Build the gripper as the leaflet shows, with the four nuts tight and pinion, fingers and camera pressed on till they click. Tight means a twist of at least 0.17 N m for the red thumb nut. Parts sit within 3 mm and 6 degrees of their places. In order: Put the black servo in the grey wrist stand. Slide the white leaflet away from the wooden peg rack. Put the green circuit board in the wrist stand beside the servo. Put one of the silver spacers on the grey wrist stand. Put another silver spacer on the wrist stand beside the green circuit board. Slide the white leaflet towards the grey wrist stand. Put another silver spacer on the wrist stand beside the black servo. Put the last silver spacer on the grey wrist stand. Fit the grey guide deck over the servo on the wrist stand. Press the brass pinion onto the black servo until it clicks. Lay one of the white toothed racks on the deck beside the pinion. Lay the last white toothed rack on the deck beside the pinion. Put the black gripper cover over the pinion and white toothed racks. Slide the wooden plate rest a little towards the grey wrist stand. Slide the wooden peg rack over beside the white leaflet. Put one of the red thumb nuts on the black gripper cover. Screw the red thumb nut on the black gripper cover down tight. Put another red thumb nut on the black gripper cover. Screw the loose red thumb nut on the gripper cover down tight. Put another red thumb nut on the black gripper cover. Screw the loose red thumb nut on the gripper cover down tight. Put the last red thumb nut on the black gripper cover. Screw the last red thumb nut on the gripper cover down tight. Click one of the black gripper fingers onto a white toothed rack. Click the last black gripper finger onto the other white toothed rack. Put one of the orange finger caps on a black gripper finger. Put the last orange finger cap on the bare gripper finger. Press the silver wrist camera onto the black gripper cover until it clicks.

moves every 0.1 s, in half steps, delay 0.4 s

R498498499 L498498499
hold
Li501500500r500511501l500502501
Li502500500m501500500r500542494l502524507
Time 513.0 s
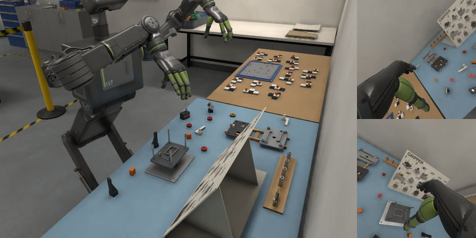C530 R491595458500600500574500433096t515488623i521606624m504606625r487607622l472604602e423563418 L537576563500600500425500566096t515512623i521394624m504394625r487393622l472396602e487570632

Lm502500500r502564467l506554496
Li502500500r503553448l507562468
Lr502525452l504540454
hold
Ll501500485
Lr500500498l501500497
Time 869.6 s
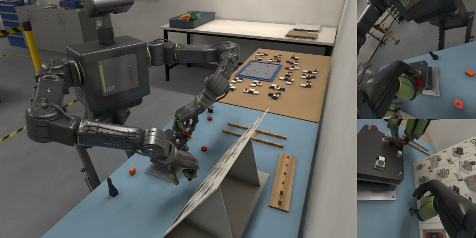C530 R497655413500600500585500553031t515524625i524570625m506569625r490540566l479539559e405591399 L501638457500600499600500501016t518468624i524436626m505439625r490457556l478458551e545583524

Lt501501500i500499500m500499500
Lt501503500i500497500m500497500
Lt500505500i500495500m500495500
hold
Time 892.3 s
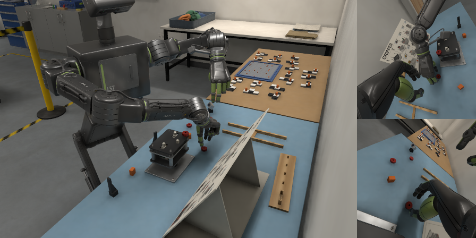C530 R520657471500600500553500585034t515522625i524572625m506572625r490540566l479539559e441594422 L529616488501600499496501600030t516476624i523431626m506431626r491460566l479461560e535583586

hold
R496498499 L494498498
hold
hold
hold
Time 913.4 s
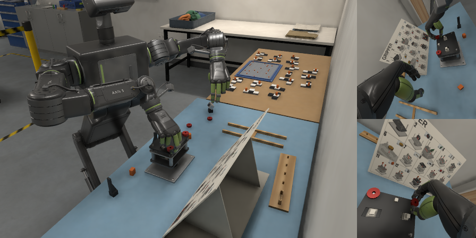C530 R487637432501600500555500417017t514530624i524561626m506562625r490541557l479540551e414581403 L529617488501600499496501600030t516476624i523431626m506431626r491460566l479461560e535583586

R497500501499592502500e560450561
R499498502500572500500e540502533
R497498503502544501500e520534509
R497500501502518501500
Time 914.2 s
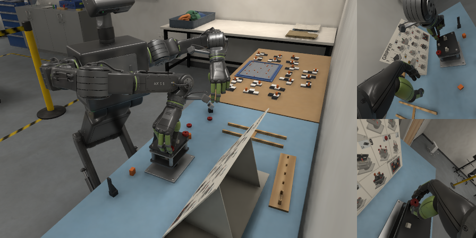C530 R487637432500600500447500415017t514530624i524561625m506562625r490543556l478542551e436572419 L529617488501600499496501600030t516476624i523431626m506431626r491460566l479461560e535583586

Rt500499500i500501500m500501500
Rt500496500i500503500m500503500
Rt500495500i500505500m500505500
R497498501
Rt500498500
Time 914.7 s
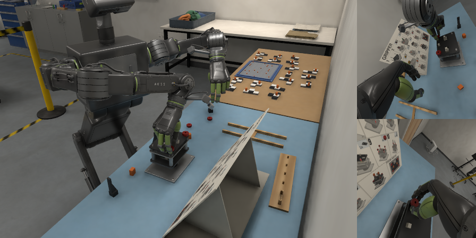C530 R487637432500600500447500415019t514529624i524562626m506563626r490543556l478542551e436573419 L529617488500600499496501600030t516476624i523431626m506431626r491460566l479461560e535583586

Ri500502499r500498504l501498502
Rt501500500l500499503
Rr500498507l501498506
Rr500500504l500499504
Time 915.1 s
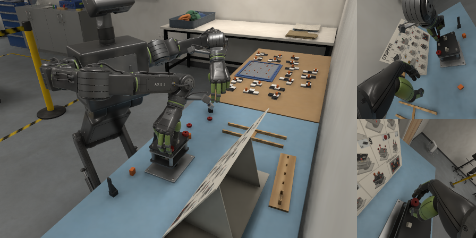C530 R487637432500600500447500415028t514525624i524567626m506568626r490543556l478542551e436573419 L529617488500600499496501600030t516476624i523431626m506431626r491460566l479461560e535583586

Rr500500503
R497496501500496500500r500500502l500500502
R497492501500476500500r500500502e493470502
R496492501500450500500r500500502e480456496
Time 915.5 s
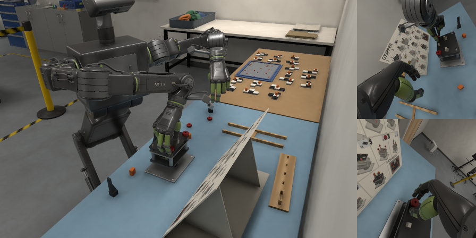C530 R487637432500600500447500415029t515525624i524568625m506568626r490541562l479540556e436573419 L529617488500600499496501600030t516476624i523431626m506431626r491460566l479461560e535583586

R494492498500424500500m501501500r500500502l501500501e462464480
R494494500500406500500e448476467
R496494501501400498500r500499501l500500501
R496496499501398498500r500499501
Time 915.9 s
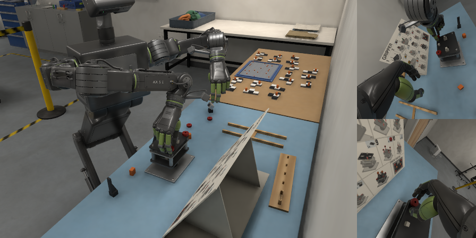C530 R487636432500600500465500406029t515525624i524568625m506568626r490541564l478540558e434567418 L529617488500600499496501600030t516476624i523431626m506431626r491460566l479461560e535583586

R496498499500398500500
R497498501500398500500
R497500501500398500500e413512462
R496500499501402498500
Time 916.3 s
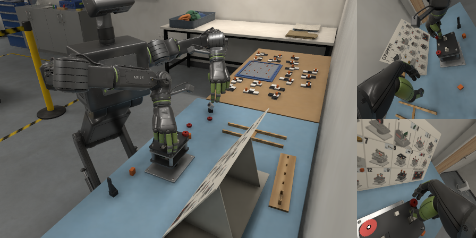C530 R487635432501600500538500407029t515525624i524568625m507569626r490540566l478539559e420564409 L529617488500600499496501600030t516476624i523431626m506431626r491460566l479461560e535583586

R496498499503412499500
R496498499502422501500e455504490
R499498497503428499500
R501498498503434499500
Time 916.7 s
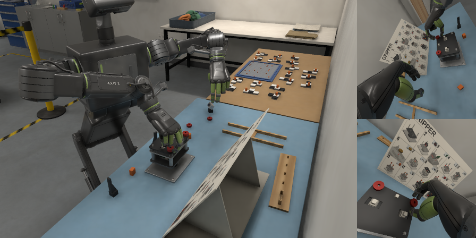C530 R486635432500600499592499460029t515525624i524568625m507569626r490540566l478539559e402566401 L529617488500600499496501600030t516476624i523431626m506431626r491460566l479461560e535583586

R501496498501436498500
R499498497501434498500e496564486
R498500499501428498500e509602486
R496502499500424500500e525606493
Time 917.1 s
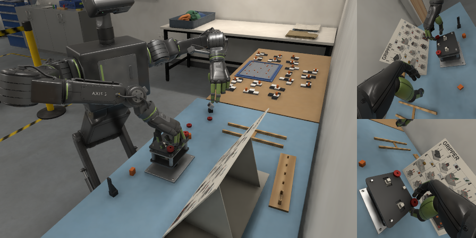C530 R486635432500600500599500514029t515525624i524568625m507569626r490540566l478539559e395568399 L529617488500600499496501600030t516476624i523431626m506431626r491460566l479461560e535583586

R496504499500426500500t500505500i499496500m500494500
R497506501500434500500
R500502500499454497500i500496500
R498502499498478499500t500504500i500496500m500494499
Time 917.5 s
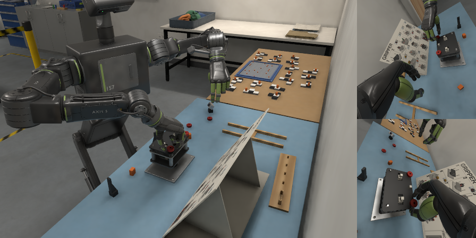C530 R487635431501600500578499562029t515525624i524568625m507569626r490540566l478539559e396586397 L529617488501600499496501600030t516476624i523431626m506431626r491460566l479461560e535583586

Rt500499500i500496500m500499499
R496500499500500500500i500495500
R496500499500514500500t501505499i500499500m499497499r500500499
R496500499500536500500t501511497i499496498m499494498r500500497l501500498
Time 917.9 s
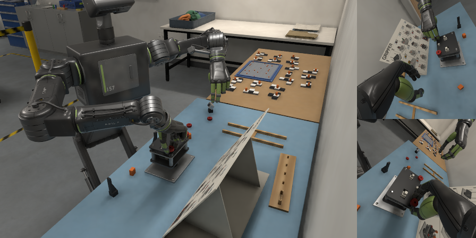C530 R487637431501600500552499585020t515529624i524564625m507564626r490540566l478539559e403591399 L529617488500600499496501600030t516476624i523431626m506431626r491460566l479461560e535583586

R496500501500556500500t501516496i498494498m499492498
R496500501500570500500t501512497i499495498m500493498r500500497l501501497e463460492
R497498501500578500500t502513496i499494498m500492497r500500497
R497498501499576497500r500500497l500500498
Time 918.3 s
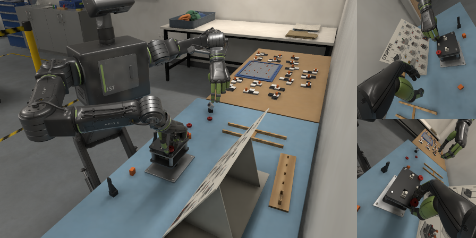C530 R487637431500600500562500578018t515529624i524563626m506563625r490540565l478539559e400591398 L529617488500600499496501600030t516476624i523431626m506431626r491460566l479461560e535583586

R497500501501572498500r500500497l500500498
R496498501500572500500t501513496r500500497l500500498e500498500
R497498503500576500500
R497500503500580500500t501512497r500501497l500501498
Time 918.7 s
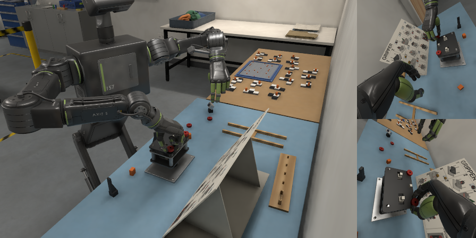C530 R487637432501600500594499534017t515530624i524563625m506562625r490540561l479540556e393582397 L529617488501600499496501600030t516476624i523431626m506431626r491460566l479461560e535582586

R497498501500586500500
R497498501500596500500e576492520
R497498501500602500500r499501499l500501498
R499498502500604500500
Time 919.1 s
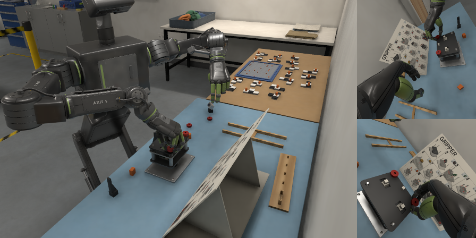C530 R487637432501600500598499478017t515531624i524563625m506563625r490540559l479541554e396581398 L529617488500600499496501600030t516476624i523431626m506431626r491460566l479461560e535583586

R499500502501604503500e594500540
R499500504501602503500r500502499e595470553
R497500503499602504500e586438561
R497500501499604504500e575426568
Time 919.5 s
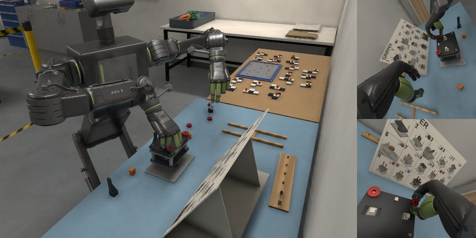C530 R487637432502600500557499418017t515530624i524562625m506562625r490541557l478542551e413581403 L529617488500600499496501600030t516476624i523431626m506431626r491460566l479461560e535583586

R497498501499594502500e559448560
R499498502500574500500e538500533
R497498501502548501500e524530512
R497498501502522501500
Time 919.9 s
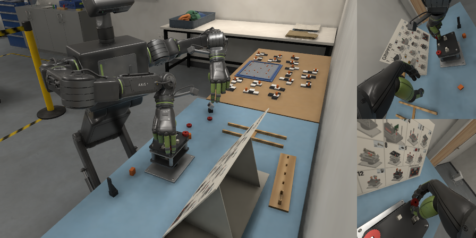C530 R487637432501600500483500401017t514530624i524562625m506562625r490543556l478542551e431571415 L529617488501600499496501600030t516476624i523431626m506431626r491460566l479461560e535583586

hold
Rt502512497i499496499
hold
Rt501506498i500498499m500496498
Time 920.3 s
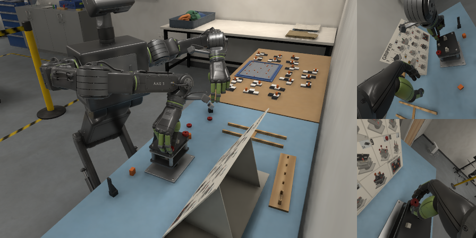C530 R487637432501600500448500415017t514530624i524562625m506562625r490543556l478542551e436572419 L529617488501600499496501600030t516476624i523431626m506431626r491460566l479461560e535583586

Rt499500500i500499500m500499500
Rt500498500i500502500m500502500
Rt500496500i500504500m500504500
Rt500496500i500504500m500504500
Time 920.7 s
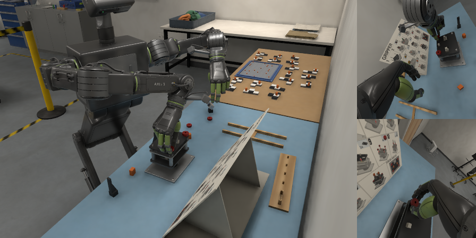C530 R487637432501600500447500415019t514529624i524563625m506563625r490543556l478542551e436572419 L529617488500600499496501600030t516476624i523431626m506431626r491460566l479461560e535583586

R497498501
Rm500502500r500499502l500499501
Rt501499500i500501500r500497503l501497503
Rr500499505l500499504
Ri500501500r500499503l500499503
R497494501500488500500r500501505l500499506e497488501
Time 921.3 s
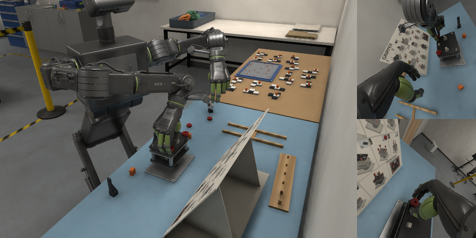C530 R487637432501600500447500415027t514525624i524567625m506567625r490543556l478542551e436572419 L529617488500600499496501600030t516476624i523431626m506431626r491460566l479461560e535583586

R496492501500466500500r500499505e486466498
R496492499500440500500r500499505e474460490
R496492499500416500500e459468477
R494494500500402500500e441484461
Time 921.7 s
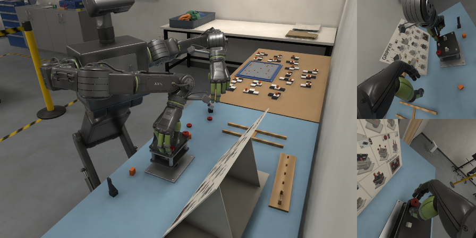C530 R487637432500600500448500414028t515525624i524568625m506568625r490541560l478540555e436571419 L529617488500600499496501600030t516476624i523431626m506431626r491460566l479461560e535583586

R494496500500398500500l501500500
R496496499500398500500
R498498499501400498500
R497498501501400498500e412506460
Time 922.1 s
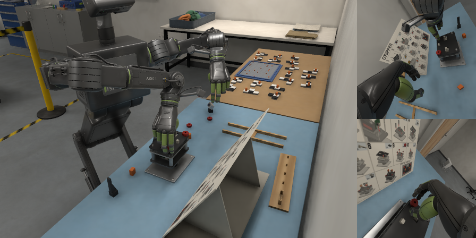C530 R487636432500600500498500400028t515525624i524568625m506568625r490540566l478539559e427564414 L529617488500600499496501600030t516476624i523431626m506431626r491460566l479461560e535583586

R496498501500398500500
R496498499500404500500
R497500497502416501500e444508484
R497500497502426501500
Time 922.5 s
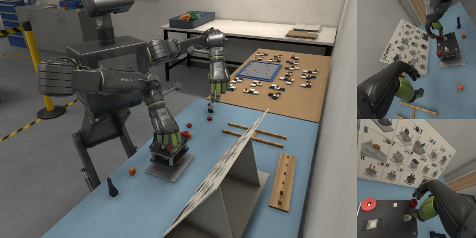C530 R487636432501600500568499427028t515525624i524568625m506568625r490540566l479539559e409565404 L529617488500600499496501600030t516476624i523431626m506431626r491460566l479461560e535583586

R499498497503432499500
R501498498503436499500
R501496498501438498500e493542489
R498498499501434498500e498572487
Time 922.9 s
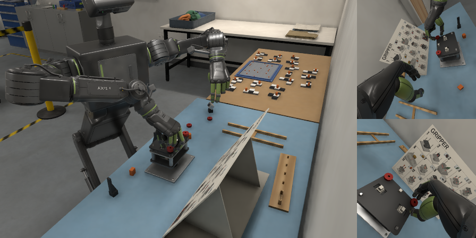C530 R486636432500600499599500488028t515525624i524568625m506568625r490540566l479539559e396566400 L529617488500600499496501600030t516476624i523431626m506431626r491460566l479461560e535583586

R496500499500428500500e514602490
R498502499500422500500t500503500i500497500m500496500e530596497
R498504499501428498500t500505500i500496500m500495500
R497506501501438498500i500496500m500495500
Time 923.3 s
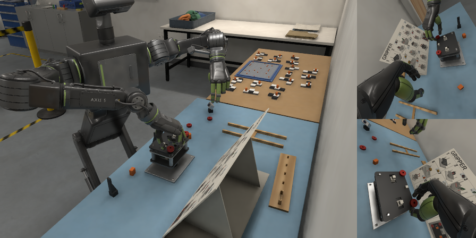C530 R487635432501600500593499536028t515525624i524568625m506568625r490540566l479539559e394576398 L529617488500600499496501600030t516476624i523431626m506431626r491460566l479461560e535583586

R497502501500462500500t500504500i500496500m500495500
R497502501500486500500t500499500i500496500m500499500
Ri500496500
Rt500501500i499500500m500498499
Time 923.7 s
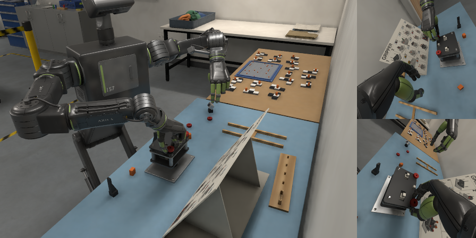C530 R487636431501600501562499579022t515528624i524565625m506565625r490540566l479539559e401590398 L529617488500600499496501600030t516476624i523431626m506431626r491460566l479461560e535583586

R496500499498520499500t501507498i499498499m500495498r500500499
R496500499497544501500t501512498i499496499m500494498r500500497l500500497
R496498499500562500500t501511497l501500497e461476492
R496498499500572500500t501511497i499494498m500493497r500500497e464458493
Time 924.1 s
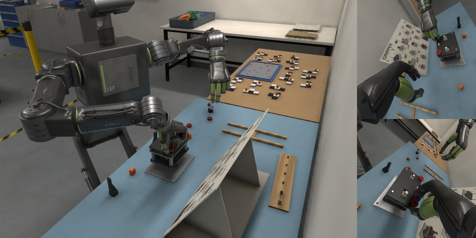C530 R487637432501600501552499585020t515527624i524562626m506563626r490540566l479539559e403591399 L529617488501600499496501600030t516476624i523431626m506431626r491460566l479461560e535583586

R496500501500576500500t501512496m500492497r500500497l501501497
R497500501501574498500t501512497i499492498e483452501
R496500501501572498500i499493498r500500497e493480502
R495498503500574500500r500500497l500500498e506528500
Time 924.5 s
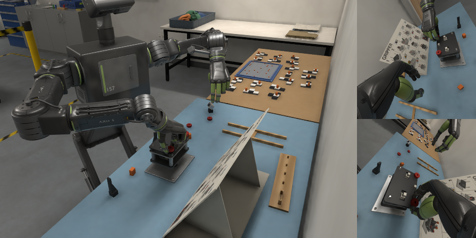C530 R487637431501600500579500562018t515530624i524563626m506563625r490540563l479539557e395586397 L529617488500600499496501600030t516476624i523431626m506431626r491460566l479461560e535582586

R497498503499582502500m499492497l500500498
R497500501500588500500
R497500501500594500500t503513497r500501498l500501498
R497498503500600500500
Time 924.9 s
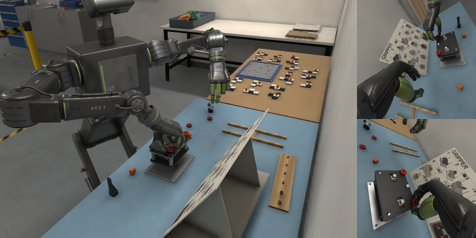C530 R487637432501600500599499511017t514530624i524562625m507563625r490540560l479540554e393583397 L529617488500600499496501600030t516476624i523431626m506431626r491460566l479461560e535583586

R497500503499604502500
R499500504499604502500t502513496r499501499l500501499e601496540
R499500504499602502500e598462550
R497500503499602502500e589432557
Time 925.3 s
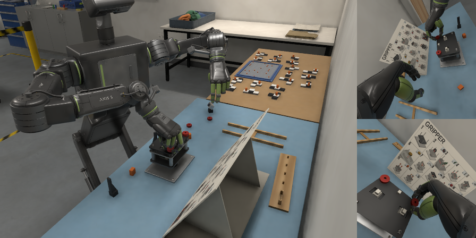C530 R487637432501600501584500446017t514530624i524562625m506563625r490540558l479540552e405584400 L529617488500600499496501600030t516476624i523431626m506431626r491460566l479461560e535583586

R497500501499604502500r500502499e580422565
R497500501499600502500e569436566
R497498501499584502500e551472550
R499498502502564501500e531518522
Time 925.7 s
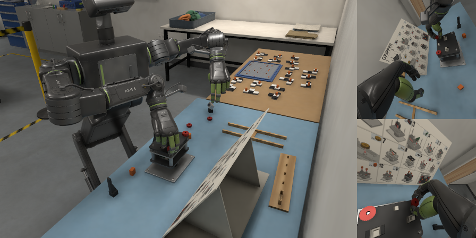C530 R487637432501600501522500402017t514530624i524562625m506563625r490541556l478541551e425577409 L529617488501600499496501600030t516476624i523431626m506431626r491460566l479461560e535583586

R497500501502534501500
hold
hold
hold
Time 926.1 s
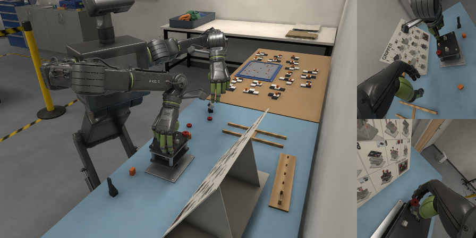C530 R487637432501600499456500410017t514530624i524562625m506563625r490543556l478541551e435571419 L529617488500600499496501600030t516476624i523431626m506431626r491460566l479461560e535583586

R499498502t501507498i499497499m500496498
Rt499500500i500499500m500499500
R497498501500502500500t500498500i500502500m500502500
Rt500496500i500504500m500504500
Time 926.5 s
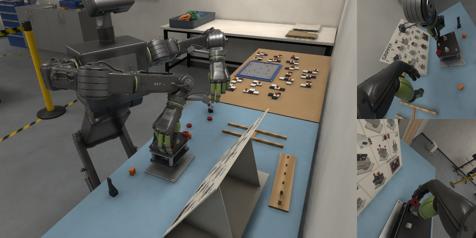C530 R487637432500600500448500415017t515530624i524562625m506562625r490543556l478541551e436572419 L529617488500600499496501600030t516476624i523431626m506431626r491460566l479461560e535583586

Rt500496500i500505500m500504500
R497498501i500503500m500503500
Ri500502500m500502500r500498502l500499502
Rt501499500i500501500m500502500r500499504l500498505
Rr500497505l500499504
